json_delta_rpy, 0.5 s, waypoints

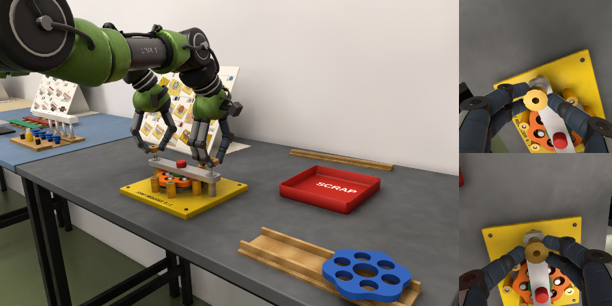R 578 -110 954, -7 0 -100, -100 2 7, 20, tips 0 -20 145, 12 17 146, -12 18 146. L 575 95 952, -7 3 -100, 88 -46 -7, 20, tips 0 21 145, 12 -16 146, -12 -16 147. Base. Camera 17 -674 1202, 71 65 -29, 67 -75 -4

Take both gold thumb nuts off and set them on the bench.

{"right": {"position": {"x": 1.9, "y": -58.2, "z": -32.0}, "rotation": {"roll": 0.3, "pitch": 0.1, "yaw": -17.3}, "grip": 0.05, "thumb": {"thumb_x": 0.0, "thumb_y": 12.2, "thumb_z": -3.9}, "index": {"index_x": 0.0, "index_y": -7.8, "index_z": -2.7}, "middle": {"middle_x": 0.0, "middle_y": -9.5, "middle_z": -3.1}}, "left": {"position": {"x": 2.2, "y": 59.0, "z": -32.2}, "rotation": {"roll": 0.1, "pitch": -0.3, "yaw": -4.9}, "grip": 0.05, "thumb": {"thumb_x": 0.0, "thumb_y": -13.1, "thumb_z": -5.1}, "index": {"index_x": 0.0, "index_y": 8.2, "index_z": -3.0}, "middle": {"middle_x": 0.0, "middle_y": 10.8, "middle_z": -4.0}}, "base": {"forward": 0.5, "left": -0.1, "turn_left": 0.0}}
